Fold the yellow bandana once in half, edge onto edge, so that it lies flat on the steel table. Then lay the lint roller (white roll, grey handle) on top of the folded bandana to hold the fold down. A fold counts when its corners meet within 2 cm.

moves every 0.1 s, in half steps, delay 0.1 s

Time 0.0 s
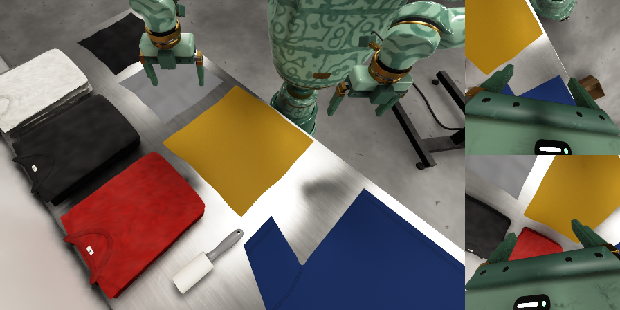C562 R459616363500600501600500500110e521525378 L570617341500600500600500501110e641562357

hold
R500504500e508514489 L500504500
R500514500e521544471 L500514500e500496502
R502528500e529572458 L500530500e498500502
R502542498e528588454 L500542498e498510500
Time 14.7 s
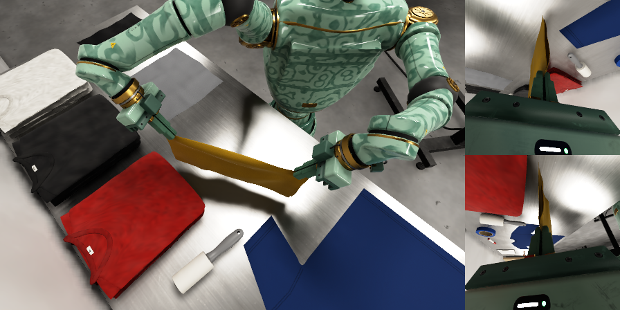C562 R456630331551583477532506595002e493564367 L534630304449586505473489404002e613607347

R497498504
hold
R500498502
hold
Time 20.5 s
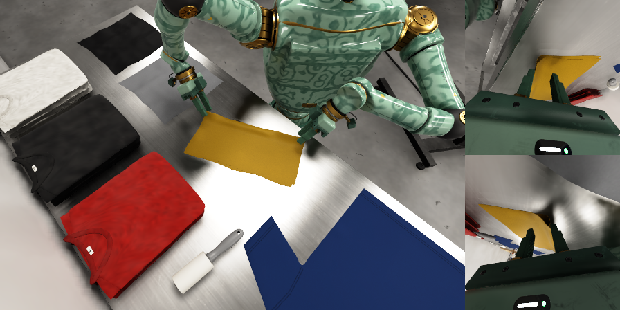C562 R471671383543577454529536588033e470566379 L553672355448584483475466409033e651637348

R490428488500498502500e570470479 L534440487e533452499
R495420471501496508505e593466474 L543430485e542446505
R504436440501490516500e615476464 L552426480e549446510
R510460411500486524504 L557430475
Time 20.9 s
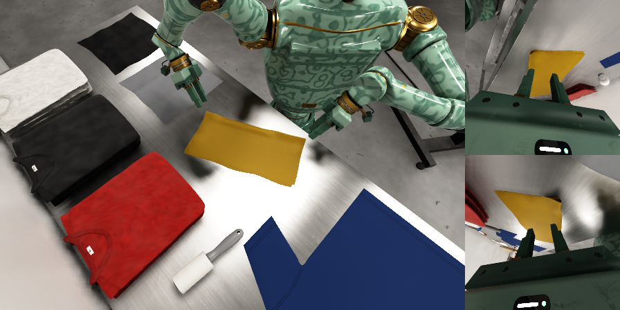C562 R469657381541579455527537589038e485560375 L560659353448584483475466409033e658628348

R513476393500484528500 L561438463500500498500
R514480389499484530504 L566444452
R516482391499484530500 L567450450
R516480391500484528504 L565456452
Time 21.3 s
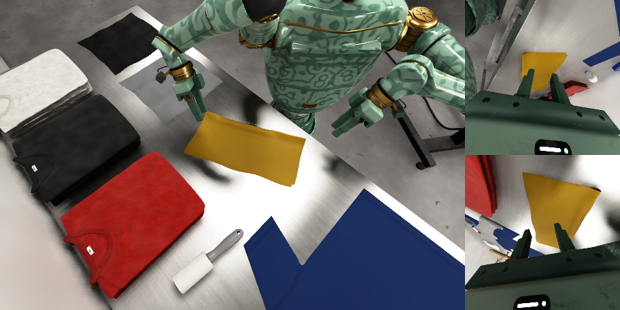C562 R471651360530586459510540591046e512562366 L572646345448584483475466409033e670619353

R514480391500484528500 L551466462
R512482388499484530504e587550486 L535476473
R514486391499484530500e562522504 L518486487
R514488391499484530505e533488522
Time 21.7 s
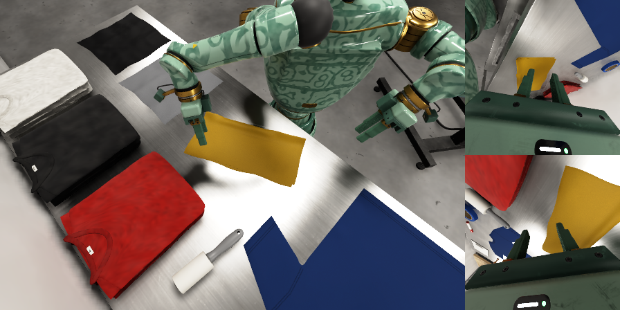C562 R473647338516592463491539592054e533572361 L583638337448584483475466409033e679616358

R510494388499484530500e513484518
R506504386499484532505e507498505
R506514386499484532500e504518488
R506520388497484530504e504534476
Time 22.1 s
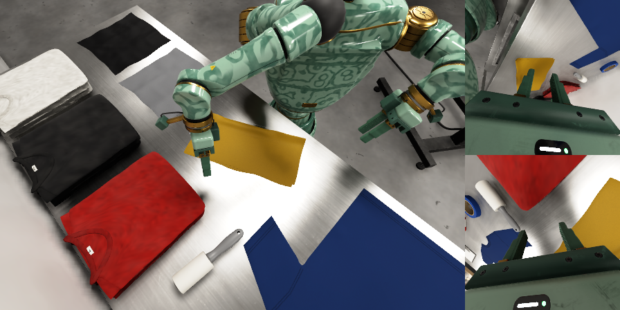C562 R475647315500594465472534590064e537571363 L584638337448584483475466409033e679616359

R504522389497484530500e503546470
R504522389499484532505e503558466
R504522387499484532500e500568464 L500500500
R506520388499484532505e496572465
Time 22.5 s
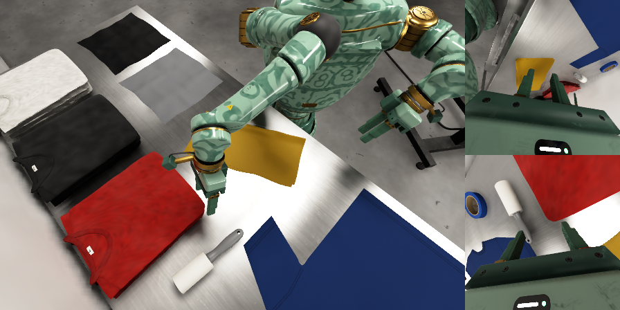C562 R476651292484592464455526586073e537580357 L584638337448584483475466409033e679616359

R505520393499484530500
R504518401498484528500
R501514419498488522500
R501510441497492516500
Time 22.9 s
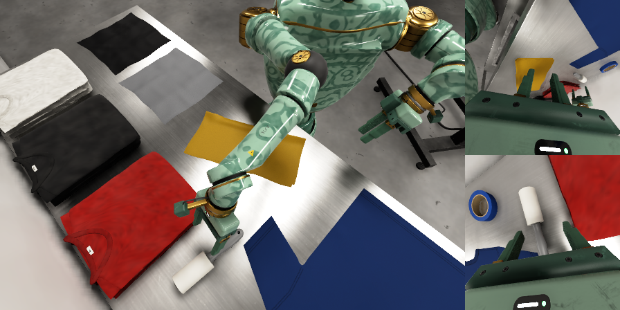C562 R477656269470588462441514580078e534595350 L584638337448584483475466409033e679616359

R501504468496496510500
L500498502
hold
hold
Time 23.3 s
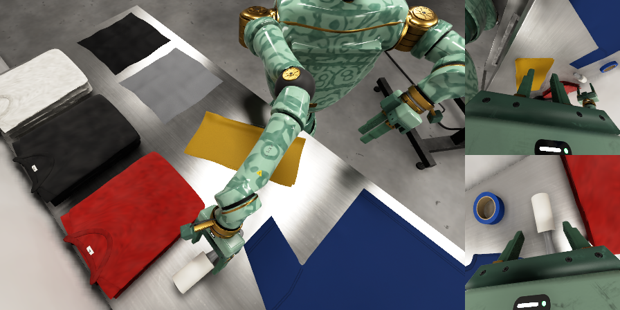C562 R477657261464585461437510577078e530602347 L584638337448584483475466409033e679616359

R491520491500498500500
R483542479
R476560472
R474560472
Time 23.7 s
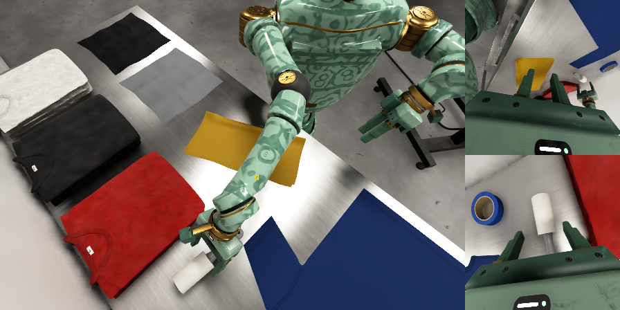C562 R476661259465585460437510577078e527605346 L584638337448584483475466409033e679616359

R479552476498498498500
R484540483
R488532486498500500500
R490526488
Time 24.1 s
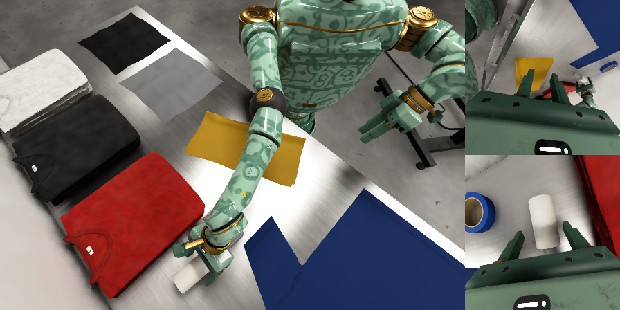C562 R472672254466585460436510577078e516615344 L584638336448584483475466409033e679616359

R493516493
hold
hold
hold
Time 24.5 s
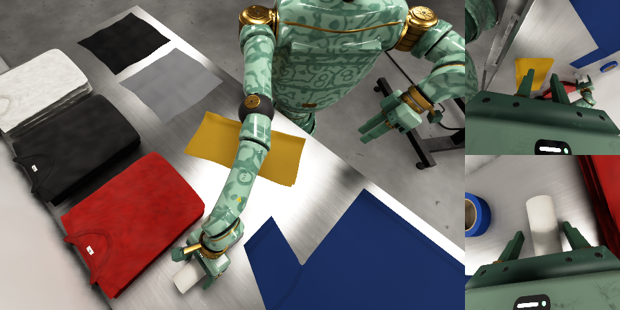C562 R470676252465585460437510577078e510620344 L584638336448584483475466409033e679616359

R500498500
R500498500500500500479
hold
hold
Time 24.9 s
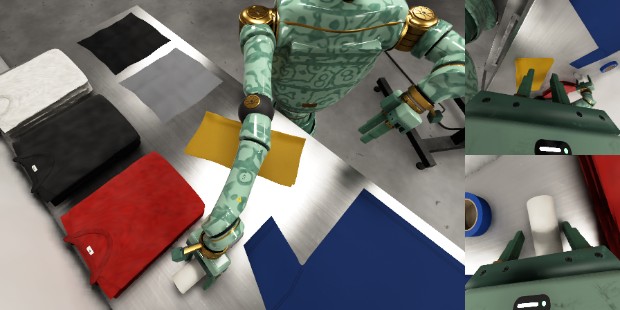C562 R470676252465585460437511577064e509620344 L584638336448584483475466409033e679616359

hold
R498500502500500500482
hold
hold
